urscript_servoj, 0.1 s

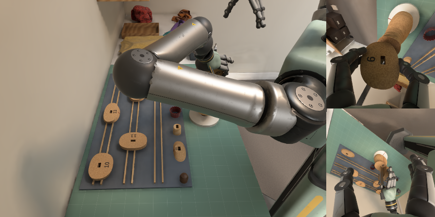R joints 167 35 -123 118 -81 60 -9, 369 -200 1254, -2 0 -100, -98 22 2, 126, tips 0 -76 145, 23 74 147, 0 74 147, -23 103 129. L joints 109 38 -94 131 -49 10 54, 391 -47 1073, 1 -60 -80, 75 54 -39, 74, tips 0 47 145, 23 -40 147, 0 -45 146, -23 -86 141. Torso joints 721. Base. Camera 85 694 1575, 45 -59 -67, -80 -60 0
servoj([2.9063, 0.6112, -2.1541, 2.0670, -1.4216, 1.0489, -0.1491]) # right
rq_move(0) # right
set_thumb([0.000, -0.076, 0.145]) # right
set_index([0.023, 0.074, 0.147]) # right
set_middle([0.000, 0.074, 0.147]) # right
set_ring([-0.023, 0.103, 0.129]) # right
servoj([1.8964, 0.6568, -1.6357, 2.2798, -0.8487, 0.1806, 0.9414]) # left
rq_move(104) # left
set_thumb([0.000, 0.047, 0.145]) # left
set_index([0.023, -0.040, 0.147]) # left
set_middle([0.000, -0.045, 0.146]) # left
set_ring([-0.023, -0.086, 0.141]) # left
set_torso([0.721])
set_base([0.000, 0.000, 0.0000])

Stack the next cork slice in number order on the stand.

set_index([0.023, 0.073, 0.147]) # right
set_ring([-0.023, 0.102, 0.129]) # right
servoj([1.9006, 0.6616, -1.6321, 2.2816, -0.8512, 0.1872, 0.9428]) # left
rq_move(134) # left
set_thumb([0.000, 0.034, 0.144]) # left
set_index([0.023, -0.029, 0.145]) # left
set_middle([0.000, -0.030, 0.145]) # left
set_ring([-0.023, -0.079, 0.145]) # left
set_base([0.000, 0.000, -0.0004])
